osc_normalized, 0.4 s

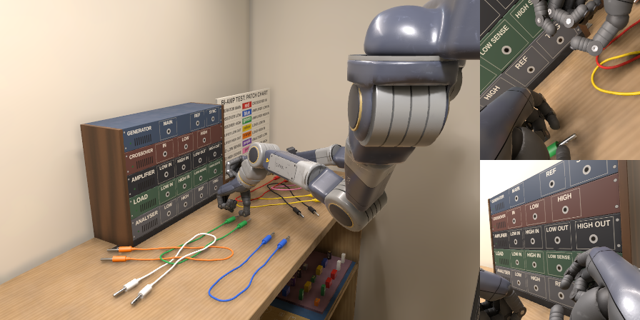R 602 -238 901, 12 87 -48, 79 21 58, 11, tips 17 28 106, 17 65 108, 6 43 75, -10 40 66, -22 39 60. L 545 -153 833, 0 -1 -100, -98 18 -1, 11, tips 17 -28 106, 17 -65 108, 6 -43 74, -10 -40 66, -22 -39 60. Base. Camera 5 737 1311, 49 -83 -28, -86 -51 -1

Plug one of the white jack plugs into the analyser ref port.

[0.000, 0.000, 0.000, 0.000, 0.000, 0.000, 0.77, 0.000, 0.000, 0.000, 0.000, 0.000, 0.000, 0.000, 0.000, 0.000, 0.000, 0.000, 0.000, 0.000, 0.000, 0.000, 0.003, -0.002, -0.090, 0.000, 0.000, 0.000, 0.77, 0.000, 0.000, 0.000, 0.000, 0.000, 0.000, 0.000, 0.000, 0.000, 0.000, 0.000, 0.000, 0.000, 0.000, 0.000, 0.000, 0.000, 0.000]
